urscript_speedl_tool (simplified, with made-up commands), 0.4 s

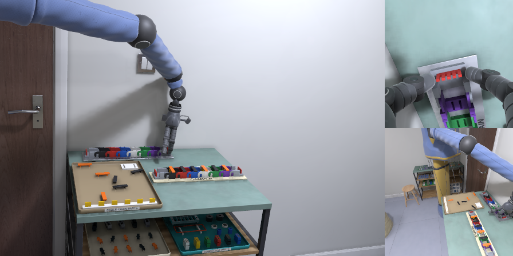R -55 673 1895, -11 99 -3, 4 -3 -100, 88, tips 0 -31 177, 15 33 178, -15 126 156. Base. Camera 717, 3 29 96, 100 -10 0

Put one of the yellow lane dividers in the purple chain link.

speedl(in_tool([-0.002, 0.002, -0.028, 0.00, 0.00, 0.00]), a=5)
rq_move(107)
set_thumb([0.000, -0.003, 0.000])
set_index([0.000, 0.000, 0.000])
set_middle([0.000, -0.003, 0.003])
set_base([0.000, 0.000, 0.000])
